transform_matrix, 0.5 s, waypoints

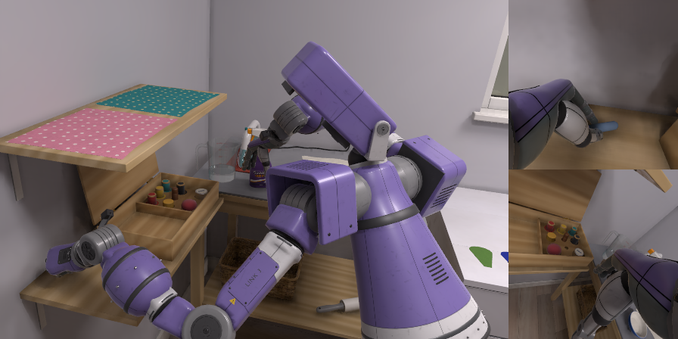R 413 76 183, 0 0 -100, 100 0 0, 96, tips 15 -12 123, 21 106 124, 4 106 125, -13 107 122. L 464 593 25, 55 -28 -79, -46 -89 0, 3, tips 15 -34 125, 16 -59 126, 7 -45 64, -10 -42 58. Base. Camera -469 758 676, 73 -56 -40, -58 -81 6
right matrix: 0.000 1.000 0.000 0.413 1.000 0.000 0.001 0.076 0.001 0.000 -1.000 0.183; gripper: 0.096; thumb: 0.015 -0.012 0.123; index: 0.021 0.106 0.124; middle: 0.004 0.106 0.125; ring: -0.013 0.107 0.122
left matrix: 0.701 -0.458 0.547 0.464 -0.362 -0.889 -0.281 0.593 0.615 -0.001 -0.789 0.025; gripper: 0.003; thumb: 0.015 -0.034 0.125; index: 0.016 -0.059 0.126; middle: 0.007 -0.045 0.064; ring: -0.010 -0.042 0.058
base: 0.000 0.000 0.000

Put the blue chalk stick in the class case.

left matrix: 0.562 -0.698 0.444 0.453 -0.548 -0.716 -0.433 0.586 0.620 0.000 -0.785 0.028; gripper: 0.000; thumb: 0.016 -0.043 0.122; index: 0.017 -0.051 0.124
